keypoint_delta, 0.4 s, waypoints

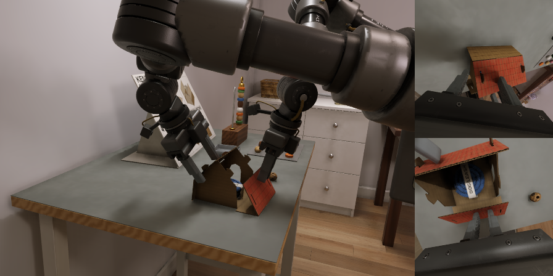R 147 282 759, -23 97 11, 43 0 90, 19. L 9 259 738, 51 83 23, 41 -47 78, 65. Camera 346, 1 25 97, 100 -4 0

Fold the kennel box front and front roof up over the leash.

R493506503500499500500499500 L501502501498505494501499501
